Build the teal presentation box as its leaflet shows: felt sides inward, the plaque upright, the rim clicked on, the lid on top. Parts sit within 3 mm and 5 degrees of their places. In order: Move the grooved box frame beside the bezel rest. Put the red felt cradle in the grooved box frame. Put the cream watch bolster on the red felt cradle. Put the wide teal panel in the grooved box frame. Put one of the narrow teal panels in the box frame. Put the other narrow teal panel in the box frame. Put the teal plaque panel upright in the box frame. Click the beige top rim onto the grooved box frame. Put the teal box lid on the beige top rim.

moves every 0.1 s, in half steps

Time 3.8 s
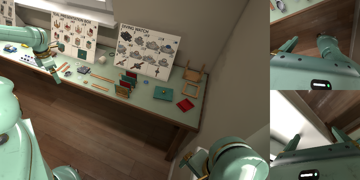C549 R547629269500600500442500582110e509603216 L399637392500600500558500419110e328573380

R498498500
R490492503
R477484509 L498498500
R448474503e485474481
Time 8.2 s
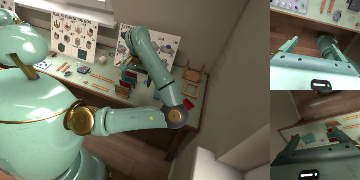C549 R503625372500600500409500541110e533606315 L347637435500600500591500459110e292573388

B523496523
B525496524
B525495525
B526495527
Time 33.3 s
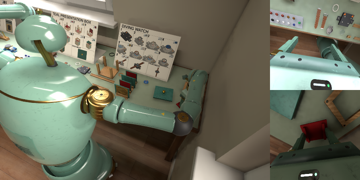C549 R579683382500600500586500551067e544626318 L360637454500600500591500458110e303574409

R500498500500500500490
R500498500500500500490
R498500500500500498490
R498500498
hold
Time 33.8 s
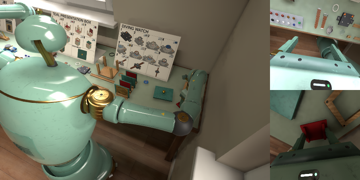C549 R579683382501600500586499551067e544626318 L360637454500600500591500458110e303573409

hold
hold
R500500500500500500500
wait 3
R500482500
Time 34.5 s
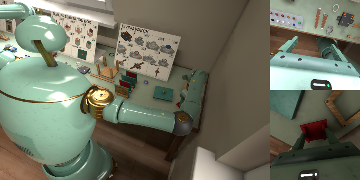C549 R579682382500600500586500551067e544626318 L360637454500600500591500458110e303574409

R498460502500502500500
R475434515500506500500
R448418529500512500500
R423420546500520500500
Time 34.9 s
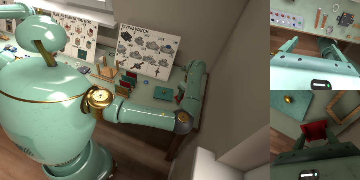C549 R572668386501600501589499545067e544625319 L360637454500600500591500458110e303573409

R403436557498524502500
R392454564498526502500
R388464566500526502500
R388470566500526500500
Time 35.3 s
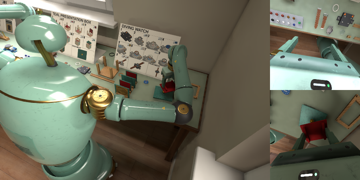C549 R549659400501600500596499527067e546623328 L360637454500600500591500458110e303573409

R386472566500528500500e506492572
R384476566500528502500e502490582
R386478564500526502500
R386480566502526502500
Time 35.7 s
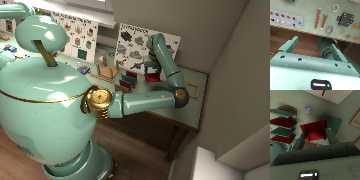C549 R525653414501600500600499508067e546622345 L360637454500600500591500458110e303573408

R384486568502526502500
R384488570500526502500e472488607
R384490568500526500500e462480608
R386490566502526500500
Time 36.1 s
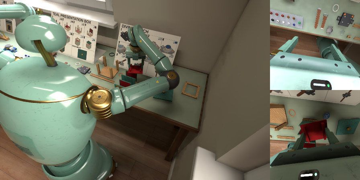C549 R501651428501600499599499488067e540619368 L360637454500600500591500458110e303573409

R386492568502526502500e444492603
R384494568502526502500e435488601
R384496568502526500500e425492598
R392498564502524500500
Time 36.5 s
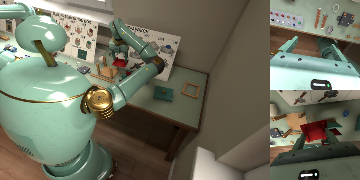C549 R477650442501600499595499469067e526617390 L360637454500600500591500458110e303574409

R403500559502522500500e424490570
R417502548502518502500
R432504538502512502500
R448512531
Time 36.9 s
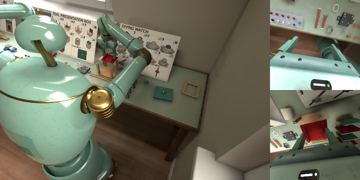C549 R460651452500600500591499459067e511616403 L360637454500600500591500458110e303573409

R461518524
R479518513
R492516504
R500510498500502500500
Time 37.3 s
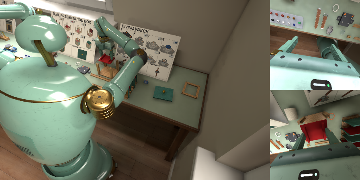C549 R456655455500600500591500458067e507618406 L360637454500600500591500458110e303574409

hold
hold
R500498500
R500500500
R498506496500498500500
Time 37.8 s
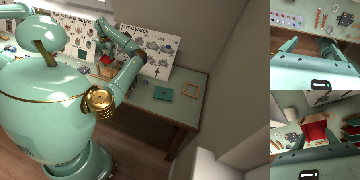C549 R457655455500600500591500458067e507618406 L360637454500600500591500458110e303574409

R498514494
R498518494500498500500
R498516496
R500512498
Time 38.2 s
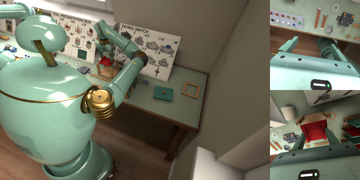C549 R456658454500600500591500459067e507621406 L360637454500600500591500458110e303574409

R500508498
R500504498
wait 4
R500498498
hold
hold
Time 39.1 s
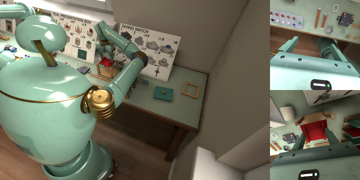C549 R456660454500600500591500459067e508622405 L360637454500600500591500458110e303574409

R500510498
R500522498
R500534498
R498542498
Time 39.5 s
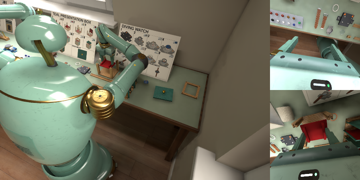C549 R456665453500600500591500459067e508624405 L360637454500600500591500458110e303574409

R498548498
R500546500
R502546500
R500546500
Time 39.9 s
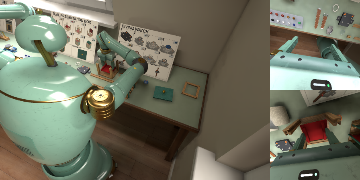C549 R457676453500600499591499459067e509631405 L360637454500600500591500458110e303574409

R500538500
R500528498
R500514498
hold
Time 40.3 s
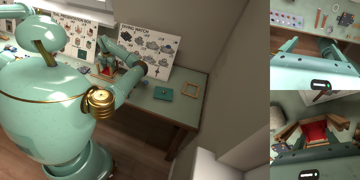C549 R456681453500600500591500459067e509635404 L360637454500600500591500458110e303574409

hold
R500500498500500500514
R500500498500500500513
hold
hold
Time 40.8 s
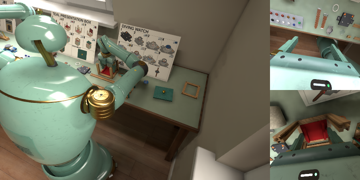C549 R456681453500600500591500459080e509636404 L360637454500600500591500458110e303574409

R500498500
hold
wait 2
R500478498e498494502
R500456498
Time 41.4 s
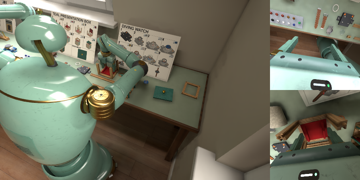C549 R457678453500600500591500459080e509635404 L360637454500600500591500458110e303574409

R500434498
R500422500500502500500
R498412502500508500500
R496414504500518500496
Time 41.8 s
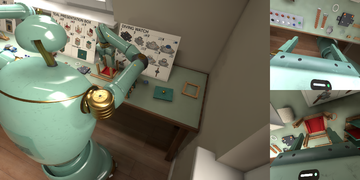C549 R456661454500600500589500455078e508625405 L360637454500600500591500458110e303573409

R489434513500538500500
R485458527498558500500e467468516
R480476537498568500500
R478486539500570500495
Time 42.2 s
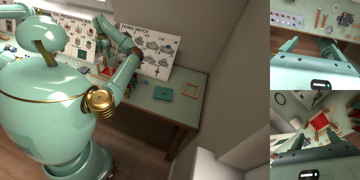C549 R453653460500600499562499422071e502617408 L360637454500600500591500458110e303574409

R478492541502568498500e455486516
R478496543502568498497e451482517
R478500543502568500500
R478506543500568500500
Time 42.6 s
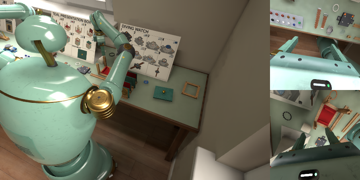C549 R448652469500600499515499401068e491615412 L360637454500600500591500458110e303574409

R478510541500570500500e445498513
R478514539502570500500e447500511
R480522535502568500500e449504509
R484532531502564500500
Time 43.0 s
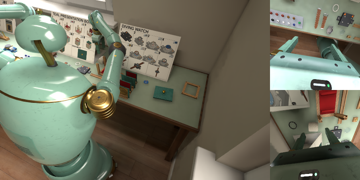C549 R444656476500600499470499405068e479615415 L360637454500600500591500458110e303573409

R491546522502546498500
R495558512502526500500
R498550504502510500500
R500536500
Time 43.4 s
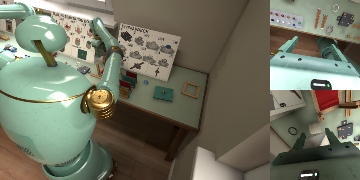C549 R443667479500600499448499414068e475621416 L360637454500600500591500458110e303573409

R500518498
R500506498500500500500
hold
hold
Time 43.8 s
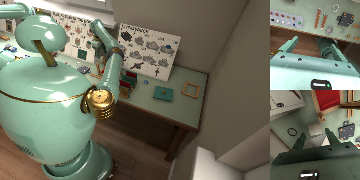C549 R443669479500600499448500414068e476623416 L360637454500600500591500458110e303573409

R500504498
R500514498
R500526498
R500534498e508514498
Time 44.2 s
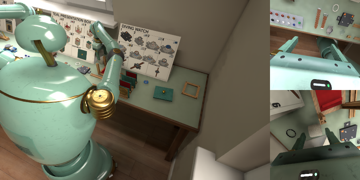C549 R443673479500600499448500414068e476625416 L360637454500600500591500458110e303573409

R500538498
R502536498
R500530498
R500520498
